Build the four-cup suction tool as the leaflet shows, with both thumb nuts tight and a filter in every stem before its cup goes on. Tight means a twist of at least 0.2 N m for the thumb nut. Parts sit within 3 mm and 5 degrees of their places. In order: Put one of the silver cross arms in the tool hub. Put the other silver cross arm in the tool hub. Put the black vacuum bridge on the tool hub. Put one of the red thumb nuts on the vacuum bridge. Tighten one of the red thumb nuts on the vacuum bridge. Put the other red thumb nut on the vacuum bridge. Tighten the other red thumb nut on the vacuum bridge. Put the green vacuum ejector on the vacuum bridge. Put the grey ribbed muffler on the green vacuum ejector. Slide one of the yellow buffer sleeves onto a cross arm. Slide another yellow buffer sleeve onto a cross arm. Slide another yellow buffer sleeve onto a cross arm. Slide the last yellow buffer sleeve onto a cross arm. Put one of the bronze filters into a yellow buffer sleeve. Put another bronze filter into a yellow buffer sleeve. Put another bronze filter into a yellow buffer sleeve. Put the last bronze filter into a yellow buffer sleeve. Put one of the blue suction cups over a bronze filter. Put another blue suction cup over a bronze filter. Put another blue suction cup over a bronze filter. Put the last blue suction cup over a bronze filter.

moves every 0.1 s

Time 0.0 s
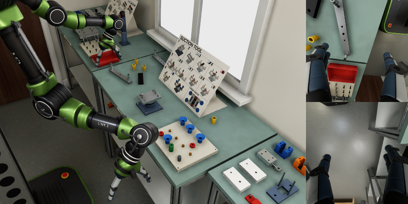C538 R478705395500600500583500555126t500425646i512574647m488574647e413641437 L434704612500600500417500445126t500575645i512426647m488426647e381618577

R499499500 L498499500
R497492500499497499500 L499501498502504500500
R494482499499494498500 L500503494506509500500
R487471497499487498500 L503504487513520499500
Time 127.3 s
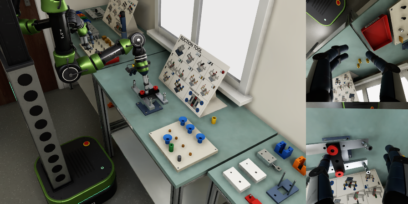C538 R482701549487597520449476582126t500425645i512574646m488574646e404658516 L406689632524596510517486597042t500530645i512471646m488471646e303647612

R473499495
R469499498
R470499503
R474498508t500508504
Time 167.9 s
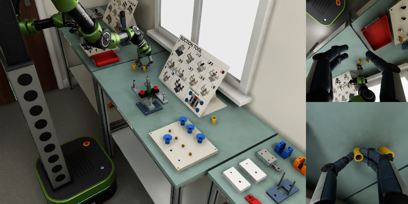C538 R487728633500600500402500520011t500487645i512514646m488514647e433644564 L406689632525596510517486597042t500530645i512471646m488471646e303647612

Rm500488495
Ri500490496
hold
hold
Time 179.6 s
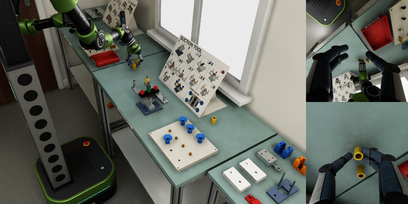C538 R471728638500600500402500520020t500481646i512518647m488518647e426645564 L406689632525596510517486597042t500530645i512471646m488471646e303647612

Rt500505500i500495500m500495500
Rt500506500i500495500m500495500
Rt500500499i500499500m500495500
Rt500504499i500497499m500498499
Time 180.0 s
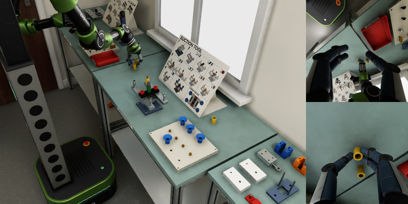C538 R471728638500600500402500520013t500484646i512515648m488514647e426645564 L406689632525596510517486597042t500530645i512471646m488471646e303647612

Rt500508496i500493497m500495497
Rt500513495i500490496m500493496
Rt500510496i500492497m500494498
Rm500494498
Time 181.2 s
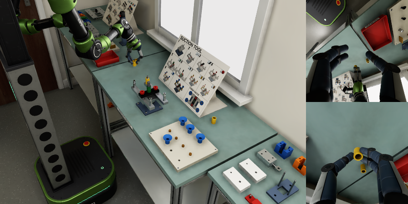C538 R472714625500600500402499520011t500486645i512514647m488513646e422653549 L406689632525596509517486597042t500530645i512471646m488471646e303647612

R507468433500500501500
R507467433
R505468432500500502500
R505471432
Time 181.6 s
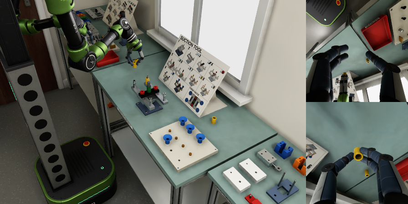C538 R474704605498600501402498520011t500486645i512514647m488513646e417657532 L406689632525596509517486597042t500530645i512471646m488471646e303647612

R504473431
R504474433499500501500
R503474434499500501500
R503473436
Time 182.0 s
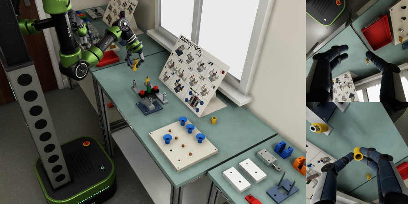C538 R475695583497600501402497520011t500486645i512514647m488513646e410659519 L406689632525596510517486597042t500530645i512471646m488471646e303647612

R503473436500500501500
R504477436500500501500
R505484437
R504499451
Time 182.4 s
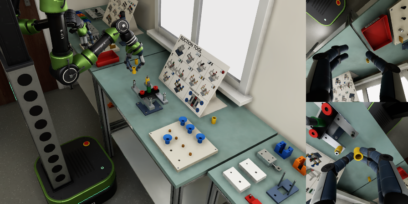C538 R476688563495600502402495520011t500486645i512514647m488513646e400658510 L406689632525596510517486597042t500530645i512471646m488471646e303647612

R503512467
R501515484499500500500
Rt500507498i500492497m500493498
hold
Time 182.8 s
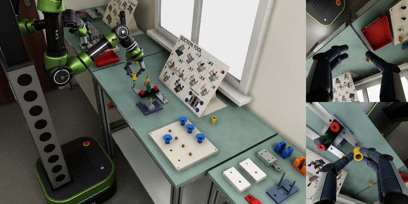C538 R476691555495600501402495520011t500486645i512515647m488513646e395657508 L405689632525596510517486597042t500530645i512471646m488471646e303647612

hold
Rt500508497
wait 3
R500500500
hold
hold
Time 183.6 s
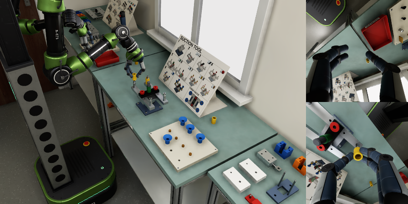C538 R476692555495600501402495520011t500486645i512514646m488513647e395657508 L406689632525596510517486597042t500530645i512471646m488471646e303647612

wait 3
R498501500
R497503501500500499500
R497505501500500498500
R498506501
R499507500
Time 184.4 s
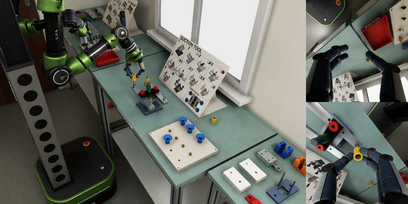C538 R476693555497600501402497520011t500486645i512514646m488513647e394657507 L406689632525596510517486597042t500530645i512471646m488471646e303647612

R499508500
R500508499
R500508499
R500508499
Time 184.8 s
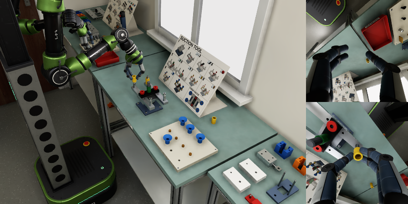C538 R476696555497600501402497520011t500486645i512514646m488513647e394657507 L406689632525596510517486597042t500530645i512471646m488471646e303647612

R500508499
R500508499
R500507500
R500507500
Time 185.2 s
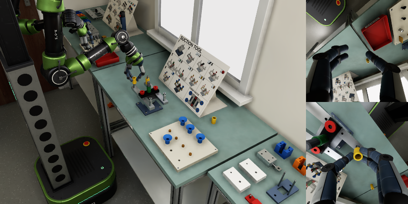C538 R476698555497600501402497520011t500486645i512514646m488513647e393656506 L406689632525596510517486597042t500530645i512471646m488471646e303647612

R500507500
R500507500
R500507500
R500508500
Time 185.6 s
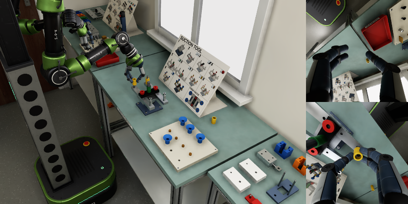C538 R476700556497600501402497520011t500486645i512514646m488513647e393656506 L406689632525596510517486597042t500530645i512471646m488471646e303647612

R500508500
R500508499
R499507499
R499507499
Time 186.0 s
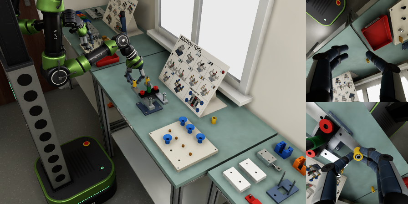C538 R476703555497600501402497520011t500486645i512514646m488513647e393656506 L406689632525596510517486597042t500530645i512471646m488471646e303647612

R499507499
R500507499
R500506499
R500505500
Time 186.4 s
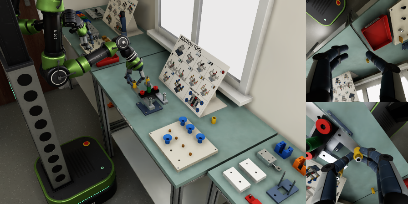C538 R476705555497600501402497520011t500486645i512514646m488513647e393656506 L406689632525596510517486597042t500530645i512471646m488471646e303647612

hold
Rm500492497
Rt500510496i500491497m500492496
Rt500511496i500490497m500491496
Rt500512496i500489496m500490496
R500500500
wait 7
Rt500511495i500490496m500491496
Rt500505498i500495498m500496498
R500501499t500499500i500501500m500501500
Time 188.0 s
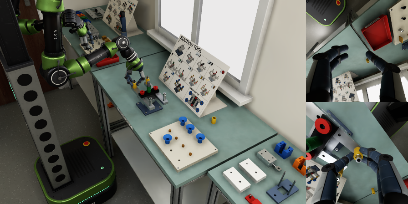C538 R476706556497600501402497520012t500485645i512515647m488514646e393656506 L406689632525596510517486597042t500530645i512471646m488471646e303647612

Rt500498500i500502500m500501500
Rt500497500i500503500m500503500
R499501499t500496500i500504500m500504500
Rt500492500i500508500m500508500
Ri500506500m500508500
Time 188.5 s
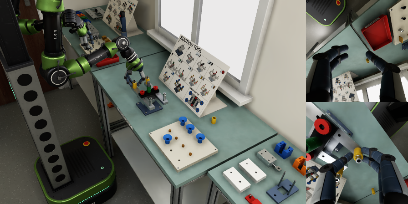C538 R476706555497600501402497520021t500481645i512519647m488518646e393656506 L406689632525596510517486597042t500530645i512471646m488471646e303647612

Rm500505500
Ri500501500
hold
hold
R501487500t500498500i500502500m500502500
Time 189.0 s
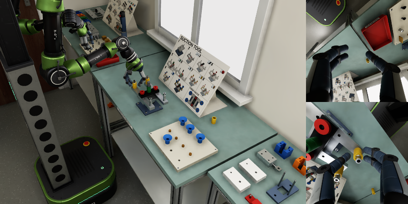C538 R476706555497600501402497520030t500476645i512523647m488523646e392656505 L406689632525596510517486597042t500530645i512471646m488471646e303647612

R501474503501499500500
R501463517501497500500
R499461534500493500500
R497475553500490500500
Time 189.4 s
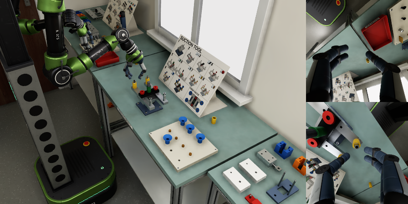C538 R476695561497600501401497516034t500474645i512525647m488525646e396657507 L405689632525596510517486597042t500530645i512471646m488471646e303647612

R494492565500487500500
R494507571500485500500
R495515571501483500500
R497517570501482499500
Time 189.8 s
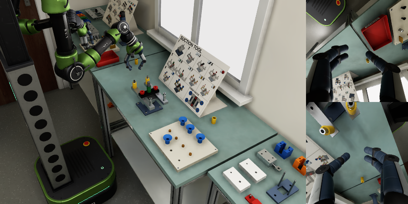C538 R475697583497600500400497500034t500474645i512525647m488525646e407659515 L406689632524596510517486597042t500530645i512471646m488471646e303647612

R497517569501481499500
R497516570501480499500
R496515571501480499500
R495515572501480500500
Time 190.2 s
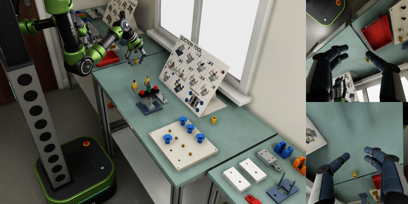C538 R475702606498600500402498478034t500474645i512525647m488525646e414658527 L406689632525596510517486597042t500530645i512471646m488471646e303647612

R495515573501480500500
R495516572501480500500
R495515571501480499500
R494515570502481499500
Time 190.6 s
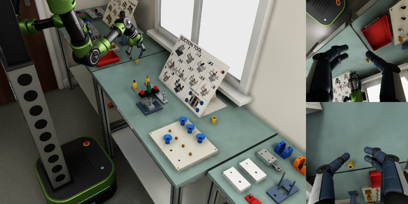C538 R474707629499600499409498458034t500474645i512525647m488525646e421655542 L406689632524596510517486597042t500530645i512471646m488471646e303647612

R494515569502482499500
R495517567501484499500
R497520563501486499500
R498525547501489500500
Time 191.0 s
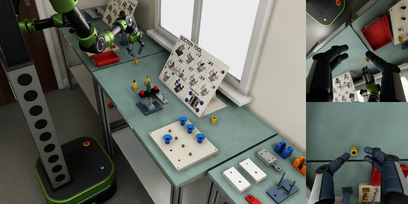C538 R473713651500600499418499443034t500474645i512525647m488525646e426648559 L406689632525596510517486597042t500530645i512471646m488471646e303647612

R498528530501491500500
R499523513
hold
R500505499
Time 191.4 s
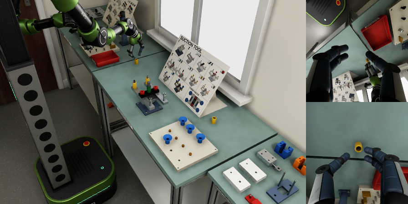C538 R473720656499600499422499438034t500474645i512525647m488525646e429643567 L406689632525596510517486597042t500530645i512471646m488471646e303647612

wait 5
R500499498
hold
hold
hold
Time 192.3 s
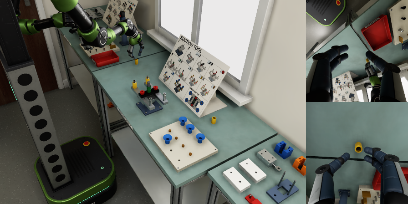C538 R473720656499600500422499438034t500474645i512525647m488525646e428643567 L406689632525596510517486597042t500530645i512471646m488471646e303647612

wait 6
R500500498
R501502496
R501503495
R502505495501500499500
R501509496
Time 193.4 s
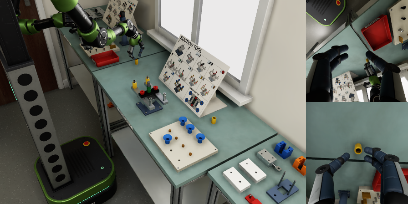C538 R473721655500600500422500438034t500474645i512525647m488525646e428644566 L406689632525596510517486597042t500530645i512471646m488471646e303647612

R501514497
R500517497
R500517498
R499512498
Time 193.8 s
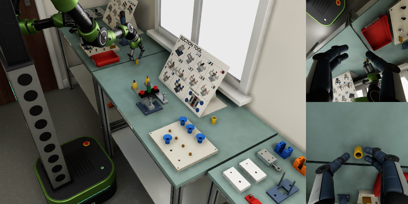C538 R473726654500600500422500438034t500474645i512525647m488525646e429643567 L406689632525596510517486597042t500530645i512471646m488471646e303647612

hold
hold
hold
hold
Rt500505500i500495500m500496500
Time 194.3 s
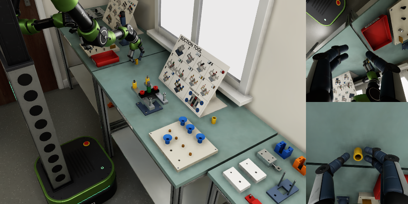C538 R473728654500600500422501438034t500474645i512525647m488525646e429643568 L406689632525596510517486597042t500530645i512471646m488471646e303647612

hold
Ri500495500m500496500
Rt500505500i500495500m500496500
Rt500505500i500495500m500496500
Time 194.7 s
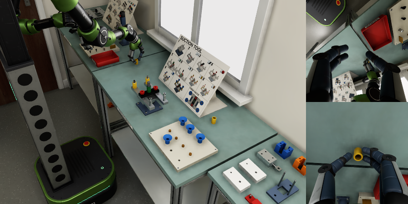C538 R473728654500600500422501438022t500480645i512519647m488520646e429643568 L406689632525596510517486597042t500530645i512471646m488471646e303647612

Rt500505500i500495500m500496500
Rt500505500i500495500m500496500
Rt500505500i500495500m500496500
Rt500499500i500499500m500496500
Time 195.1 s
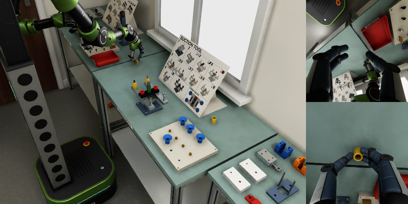C538 R473728654500600500422501438015t500484646i512515647m488517647e429643568 L406689632525596510517486597042t500530645i512471646m488471646e303647612

R500500499t500503499i500497499m500499500
Rt500508496i500493497m500495498
Rt500514494i500490496m500493497
Ri500490496m500492496
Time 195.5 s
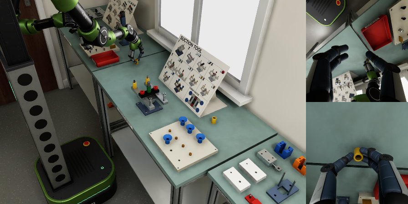C538 R473728655500600500422501438012t500486644i512514646m488516646e429643568 L406689632525596510517486597042t500530645i512471646m488471646e303647612

Rm500491496
Rm500490496
hold
hold
R500486497
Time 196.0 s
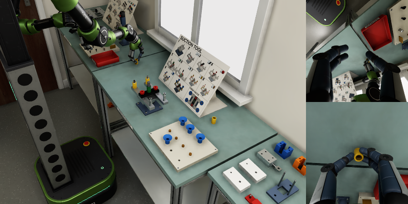C538 R473728655500600500422501438012t500486644i512514646m488516646e429643568 L406689632525596510517486597042t500530645i512471646m488471646e303647612

R501472493500501500500
R505457483500504501500
R510451469500506501500
R515456454500509501500
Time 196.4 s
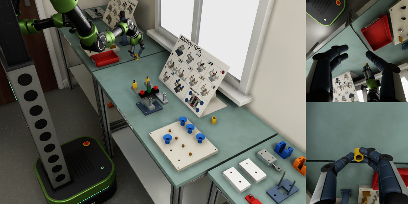C538 R475715649500600501419500441012t500486644i512514646m488516646e427647561 L406689632525596509517486597042t500530645i512471646m488471646e303647612

R518467443500510501500
R520478436500512501500
R522484433500513501500
R523485431499514501500
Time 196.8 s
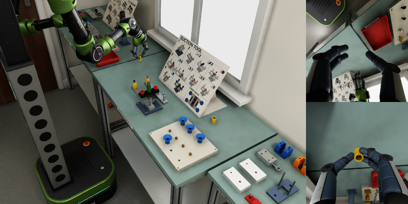C538 R481708630499600502412500452012t500486644i512514646m488516646e424653547 L406689632525596510517486597042t500530645i512471646m488471646e303647612

R524484430499515501500
R525483429499515501500
R525483430499516501500
R524484430499516501500
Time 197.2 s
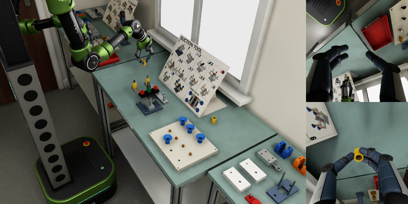C538 R489703607498600502406499467012t500486644i512514646m488516646e421657534 L406689632525596510517486597042t500530645i512471646m488471646e303647612

R523485431499517501500
R522486430499517501500
R521485430499517501500
R521485430499516501500t500510497
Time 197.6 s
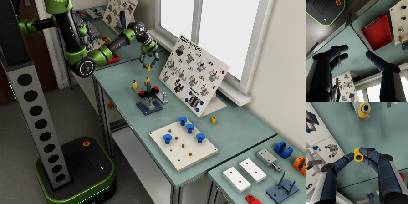C538 R495698585497600502401497485012t500486644i512514646m488516646e417658526 L406689632525596510517486597042t500530645i512471646m488471646e303647612

R522484431499516500500
R522486431499516500500
R523487433499516500500
R524486433499515501500
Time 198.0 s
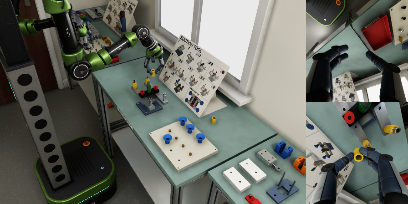C538 R502694564497600502400497502012t500486645i512514646m488516646e414659521 L406689632525596510517486597042t500530645i512471646m488471646e303647612

R525484434499515501500
R525483434499514501500
R525484434498514501500
R524487435498512501500
